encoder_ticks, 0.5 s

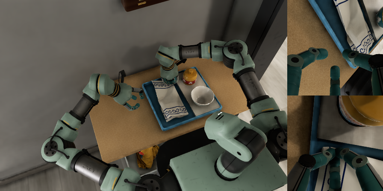R joints 98 14 -108 78 -117 100 52, 572 -91 26, 6 -18 -98, -94 33 -12, 0, tips 0 -7 148, 6 3 149, -4 2 148. L joints 78 48 -66 108 -102 91 -59, 474 123 115, 0 -57 -82, 0 -82 57, 29, tips 0 23 146, 20 -11 147, -19 -11 146. Torso joints 253. Base. Camera -74 246 1006, 53 -15 -84, -35 -94 -5
3167,2203,817,2936,711,3190,2639,0,0,-7,148,6,3,149,-4,2,148,2936,2589,1292,3272,885,3087,1379,29,0,23,146,20,-11,147,-19,-11,146,253,0,0,2048

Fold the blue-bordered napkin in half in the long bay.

3196,2208,821,2950,728,3217,2635,17,0,10,139,-17,-9,134,17,-10,134,2936,2590,1293,3275,886,3086,1381,30,0,23,146,20,-11,146,-20,-11,146,253,0,0,2048
